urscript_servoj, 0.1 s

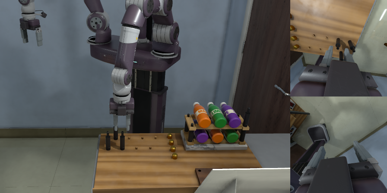R joints 65 19 8 112 0 41 -65, 214 -513 316, 0 0 -100, 0 -100 0, 94. L joints -2 32 41 87 0 19 33, 429 178 123, 0 0 -100, 52 -85 0, 38. Torso joints 881. Base. Camera 1273 692 752, -80 -40 -44, -46 89 4
servoj([1.1293, 0.3291, 0.1356, 1.9575, -0.0004, 0.7205, -1.1289]) # right
rq_move(0) # right
servoj([-0.0277, 0.5661, 0.7143, 1.5253, 0.0014, 0.3388, 0.5741]) # left
rq_move(153) # left
set_torso([0.881])
set_base([0.000, 0.000, 0.0000])

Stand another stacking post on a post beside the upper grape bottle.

servoj([1.1286, 0.3290, 0.1355, 1.9575, -0.0007, 0.7207, -1.1280]) # right
servoj([-0.0260, 0.5930, 0.7207, 1.5084, 0.0015, 0.3225, 0.5721]) # left
set_base([0.000, 0.000, -0.0002])
